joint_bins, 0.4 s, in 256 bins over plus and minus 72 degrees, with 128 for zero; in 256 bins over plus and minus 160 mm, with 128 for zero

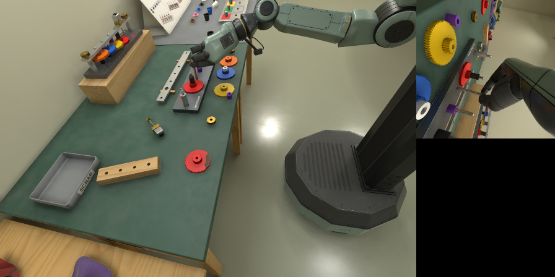R joints 5 0 102 47 -41 -118, 686 44 916, 88 -20 -43, 27 96 10, 0, tips 20 46 148, 22 67 150, 8 55 76, -14 51 67. Torso joints 680. Base. Camera 450 665 1310, 24 -58 -78, -97 -20 -15

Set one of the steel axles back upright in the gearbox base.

128 128 127 129 128 127 0 128 128 128 128 127 128 128 128 128 128 128 128 128 128 128 128
